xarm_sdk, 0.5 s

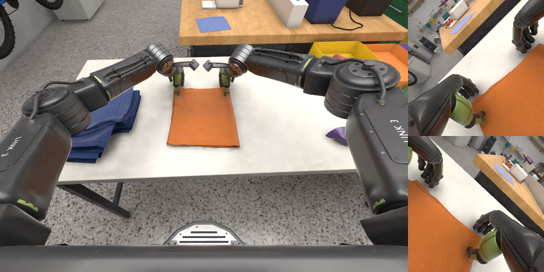R 678 -86 19, 0 0 -100, 99 14 0, 43, tips 15 18 124, 21 76 126, 4 76 126, -13 77 121, -27 79 110. L 682 104 19, 0 0 -100, -99 13 0, 44, tips 15 -17 124, 21 -76 125, 4 -77 125, -13 -77 121, -28 -79 110. Base. Head 0 55. Camera 95 0 505, 57 0 -82, 0 -100 0
right.set_servo_cartesian([678.0, -85.6, 19.1, -180.0, -0.1, 98.1])
right.set_gripper_position(384)
right.move_thumb(14.9, 17.7, 124.2)
right.move_index(21.2, 76.2, 125.6)
right.move_middle(4.1, 76.0, 125.5)
right.move_ring(-12.8, 76.7, 121.2)
right.move_little(-27.2, 78.6, 109.6)
left.set_servo_cartesian([681.9, 103.7, 19.1, 179.9, -0.1, -97.4])
left.set_gripper_position(392)
left.move_thumb(14.9, -17.2, 124.1)
left.move_index(21.0, -76.2, 125.4)
left.move_middle(3.8, -76.5, 124.8)
left.move_ring(-12.5, -76.6, 121.3)
left.move_little(-27.8, -78.6, 109.7)
base.move(0.0, 0.0, 0.0)
head.move(-0.1, 55.1)

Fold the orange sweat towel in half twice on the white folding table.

right.set_servo_cartesian([673.5, -86.6, 15.7, -180.1, 0.0, 98.1])
right.set_gripper_position(295)
right.move_thumb(14.9, 23.3, 123.6)
right.move_index(21.2, 70.0, 125.6)
right.move_middle(4.1, 70.6, 125.4)
right.move_ring(-12.7, 70.6, 121.3)
right.move_little(-27.2, 73.1, 109.2)
left.set_servo_cartesian([677.2, 104.1, 16.5, 180.0, -0.1, -97.4])
left.set_gripper_position(295)
left.move_thumb(15.2, -24.4, 124.3)
left.move_index(20.9, -70.6, 125.4)
left.move_middle(3.8, -72.5, 125.8)
left.move_ring(-12.5, -71.1, 121.3)
left.move_little(-27.8, -73.6, 109.7)
